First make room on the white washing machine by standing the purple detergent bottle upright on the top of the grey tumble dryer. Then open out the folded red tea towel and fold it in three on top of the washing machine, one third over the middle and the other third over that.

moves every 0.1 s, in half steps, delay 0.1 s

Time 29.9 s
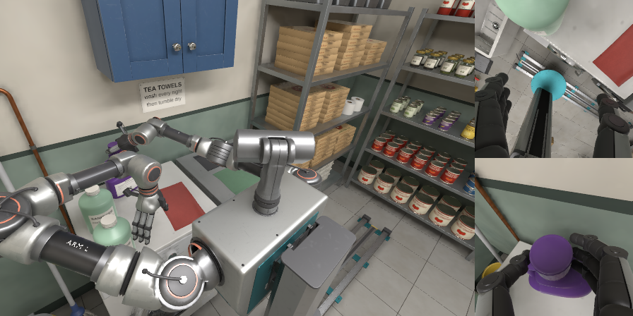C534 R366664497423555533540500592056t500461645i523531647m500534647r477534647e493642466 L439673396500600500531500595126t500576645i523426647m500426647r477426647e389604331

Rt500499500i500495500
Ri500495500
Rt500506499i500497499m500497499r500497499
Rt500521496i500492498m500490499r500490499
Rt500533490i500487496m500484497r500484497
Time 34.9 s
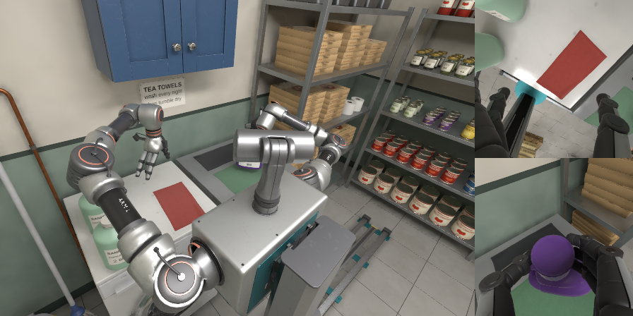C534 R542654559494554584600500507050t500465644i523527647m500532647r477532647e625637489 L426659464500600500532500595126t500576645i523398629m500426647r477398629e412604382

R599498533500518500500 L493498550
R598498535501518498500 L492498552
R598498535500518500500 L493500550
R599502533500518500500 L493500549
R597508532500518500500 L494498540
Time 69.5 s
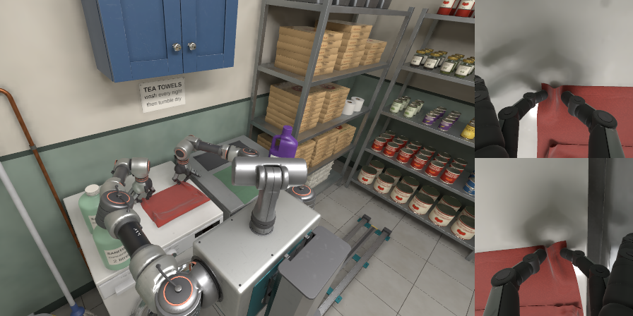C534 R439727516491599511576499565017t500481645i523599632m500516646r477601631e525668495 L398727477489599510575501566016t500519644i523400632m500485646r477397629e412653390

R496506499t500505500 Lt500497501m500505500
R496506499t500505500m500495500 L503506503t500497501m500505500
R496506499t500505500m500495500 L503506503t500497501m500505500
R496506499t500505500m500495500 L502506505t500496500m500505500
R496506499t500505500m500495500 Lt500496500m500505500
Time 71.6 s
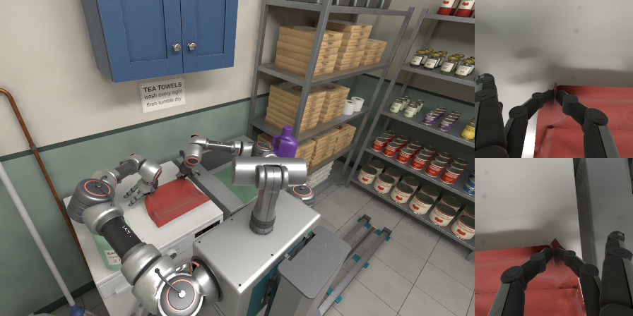C534 R444711508466585540576500565000t500489646i523585643m500506648r477587641e547662504 L405711471466585539576500565000t500511646i523410640m500494648r477416642e405625375

R539484456528500523500r500496502 L541486457526500524500t500490496m500516493r500505502
R541494455526500522500r500497501 L541494457526500524500t500489495i500501500m500518491r500504502
R541502457526500522500 L541502457526498524500t500487494m500519490r500503501
R541512457528500523500r500498501 L541510457527498524500t500486494m500521489
R541518457526500522500m500486494 L540516459526500522500t500485493i500504502m500523487
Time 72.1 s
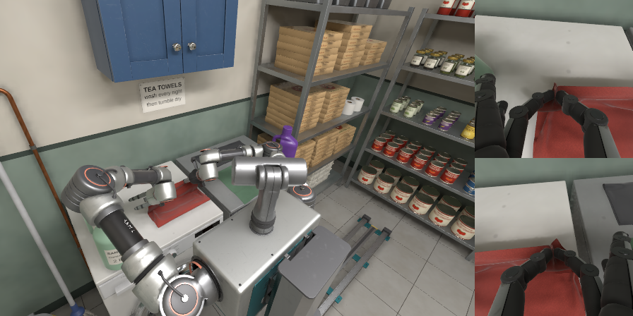C534 R455708497449562560576499565000t500489646i523590640m500506648r477581643e556664505 L416708460449563559576501565000t500511646i523412640m500494648r477421645e409617375

R533518465521502518500m500487494r500498501 L533518467521500518500i500506503
R523516472516502514500r500499500e487494500 L524518474516498514500i500507504
R515518469513500511500e451432500 L521518478515498512500t500487494i500506503m500520489r500501500
R515520469513500511500e403370485 L521518478515498512500t500491497i500505502m500513494r500502501
R523528472513500511500t500510496m500485493e354336451 L522524474514500514500t500492497i500503501r500499500
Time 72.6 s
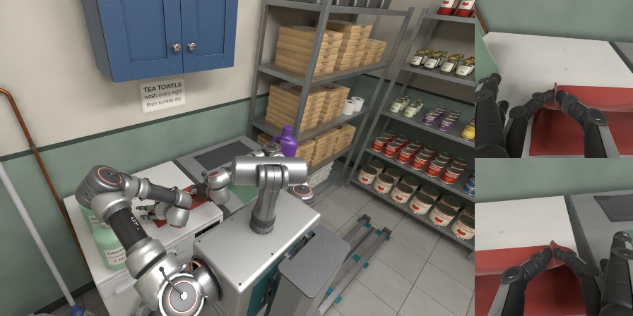C534 R462713487440542569576500566000t500489646i523590640m500506648r477579644e546653504 L424712452441543569576500565000t500511646i523419644m500494648r477423645e412624384

R529534478515502512500t500512495i500499500m500483492r500499501e325362413 L524534473516500514500i500501500
R529534483518504510500t500514494m500480490e335432397 L525538471516498514500t500490496m500515493
R523528483518504510500t500515493m500478488e370486412 L524534474514500514500t500492496m500513494
R519526483514504509500i500496502m500477488e407520433 L521530482513500511500t500491497
R511518487507502505500i500494504r500499500e448520461 L515518488508500507500t500492497i500499500
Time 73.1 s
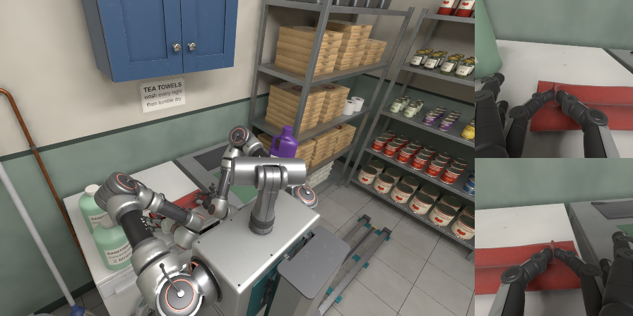C534 R469720481436523573575500566000t500490646i523588640m500506648r477579645e509637482 L430721444437525574576500565000t500512646i523421644m500494648r477421645e418640394

R505508493t500512494i500493504m500482491e481512483 Lr500499499
R501504498500502500500t500508497m500488495r500499500
Ri500499500r500501500
R500500500i500500499r500502499
hold
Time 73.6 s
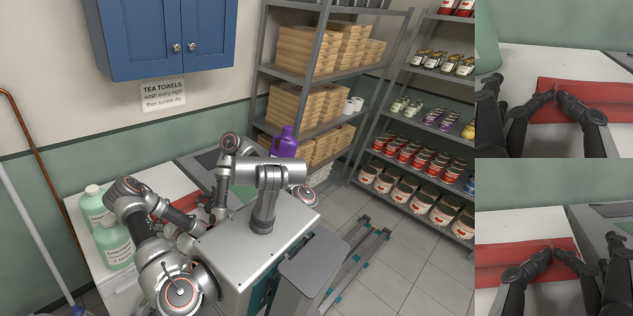C534 R470722480436521574576500565000t500489646i523581644m500506648r477578645e506638480 L431722443437522574576500565000t500511646i523420644m500494648r477420644e419641395

Rt500507497m500490495r500502499 Lt500494497i500498499m500510495r500498500
R503500499t500495499i500508496m500504498r500510495 L499500497t500505499i500491495m500496498r500492496
R504500499t500479500i500513492m500523500r500517490 Lt500521500i500486492m500477500r500484490
R506500500t500472499i500517489m500531499r500517489 L498502495502498501500t500527500i500486492m500468500r500481487
R511498500498500499500t500475499i500515489m500527500r500513491 L500500489500498500500t500524500i500487491m500473500r500485489
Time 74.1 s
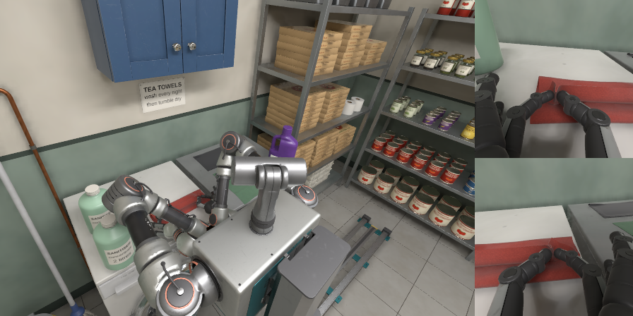C534 R471722480437521574576500565019t500480646i523590638m500517647r477591638e507638480 L431722443436521574576500565019t500521646i523410639m500484647r477410638e419642395

R518498496495500496500t500485499i500509493r500509493 L504498482495500496500i500490492
R524496492490500492500i500505496 L509496475492500493500t500507499i500493494m500494499r500496497
R530494487489500490500r500502498 L511494470491500490500
R531492485487500489500r500502498 L509492469487500489500
R527486488484500486500e527452507 L507486473482500485500
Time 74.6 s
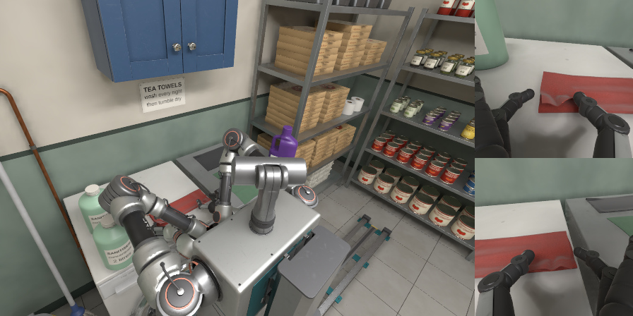C534 R477721478438530572576500565059t500461645i523603629m500538647r477601631e511633483 L433721437437530572576500566059t500539645i523398630m500462647r477397629e416638392

R524478492479500482500 L509478475479500482500
R520468492476500479500 L507468479475500481500e476432453
R515458493474500476500e587404512 L505458487474500478500e476420441
R510448497473500476500e619412523 L501448492473500476500
R504440501471500475500e642430529 L496440499473500476500
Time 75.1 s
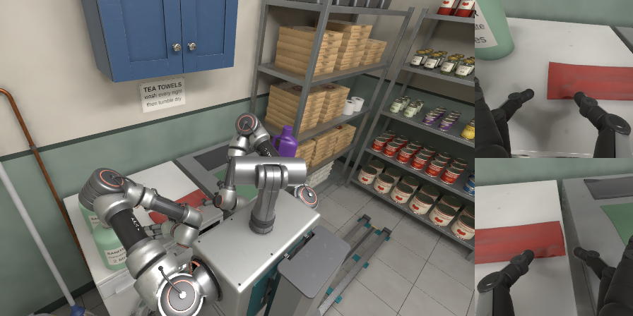C534 R483713475447556563576499565060t500461645i523603629m500538647r477601631e531611487 L435713431445556562575501566060t500540645i523398629m500462647r477397629e409619377

R498432506470500477500e646450526 L494432504473500476500
R493432508473500480500e628474522 L495432509474500478500
R491446507480498484500e593500520 L495444509481500483500
R494466506487498489500e556512515 L495466507488500487500
R496486505 L496486505
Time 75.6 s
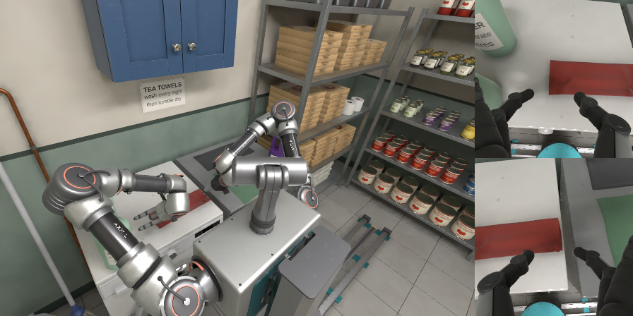C534 R483697476459577548576500565060t500461645i523603629m500538647r477601631e560605492 L434697431458577548575500566060t500540645i523398629m500462647r477397629e406605359

R497498501498500499500
R500500500
hold
hold
hold
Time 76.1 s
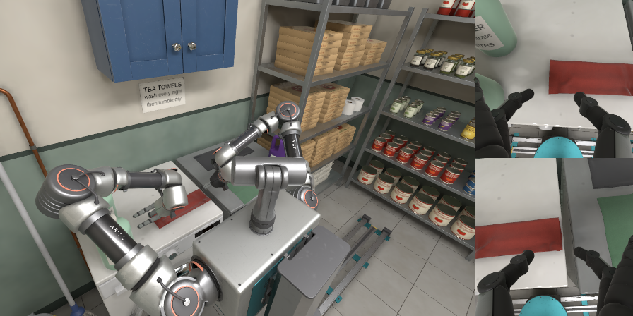C534 R483696476460579547576500565060t500461645i523603629m500538647r477601631e561605492 L434696432459578547575500566060t500540645i523398629m500462647r477397629e406605358

hold
hold
hold
hold
hold
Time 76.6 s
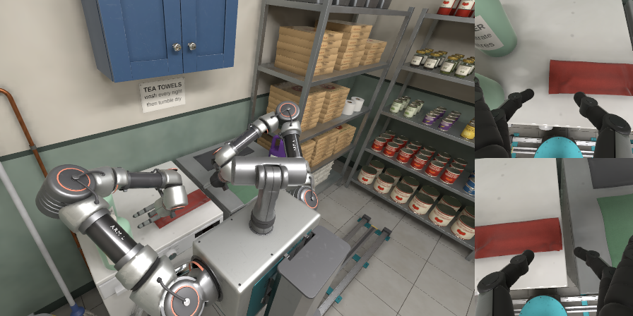C534 R483696476460579547576500565060t500461645i523603629m500538647r477601631e561605492 L434697432459578547575500566060t500540645i523398629m500462647r477397629e406605358

hold
hold
hold
hold
hold
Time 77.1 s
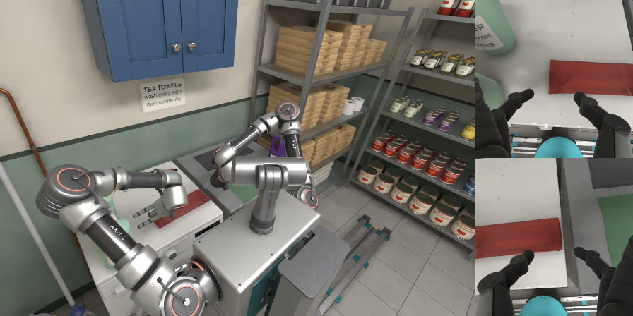C534 R483696476460579547576500565060t500461645i523603629m500538647r477601631e561605492 L434697432459578547575500566060t500540645i523398629m500462647r477397629e406605358

done
